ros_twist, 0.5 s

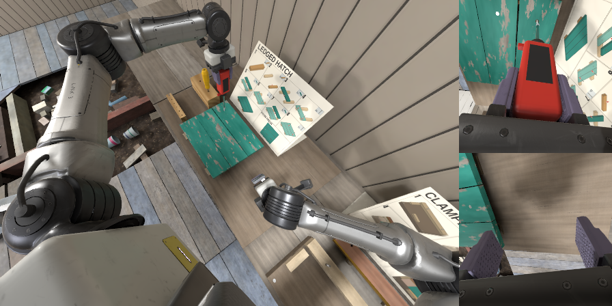R 338 -5 192, 25 19 -95, -24 -94 -25, 94. L 561 385 273, -3 -13 -99, 96 -27 1, 42. Base. Head 41 68. Camera 203 38 711, 28 25 -93, 66 -75 0

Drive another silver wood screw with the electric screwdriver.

right_twist: {linear: {x: 0.000, y: 0.000, z: 0.000}, angular: {x: 0.00, y: 0.00, z: 0.00}}
right_gripper: {position: 0.094}
left_twist: {linear: {x: -0.004, y: 0.004, z: 0.003}, angular: {x: 0.00, y: 0.00, z: 0.00}}
left_gripper: {position: 0.031}
cmd_vel: {linear: {x: 0.000, y: 0.000}, angular: {z: 0.000}}
head: {pan: 0.00, tilt: 0.00}
